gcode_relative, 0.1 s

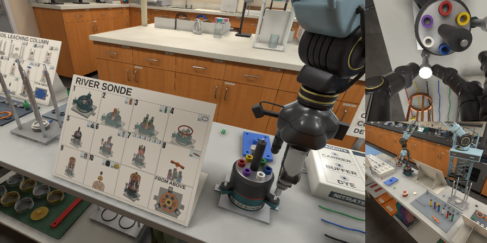R 376 -624 148, -1 0 -100, 93 -36 -1, 18, tips 0 -23 175, 30 95 176, 0 18 178, -30 96 176. Base. Camera 3 -413 480, 86 6 -51, 11 -99 6

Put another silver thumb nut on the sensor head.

G91 G1 X-0.1 Y0.2 Z-1.3 A-0.2 B-0.1 C0.0 S3.0
